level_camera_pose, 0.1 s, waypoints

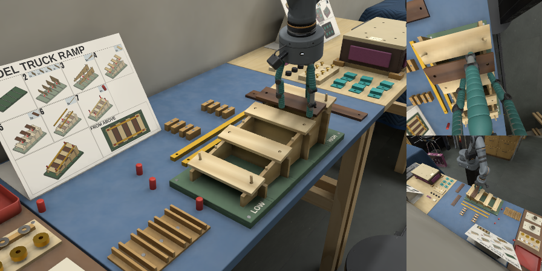R 248 449 947, 13 98 16, 98 -10 -18, 75. Base. Camera 572, 0 50 87, 100 0 0
R562612487513598516598490482075 B500500500

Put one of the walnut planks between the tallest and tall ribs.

R562613487513598516598490483067
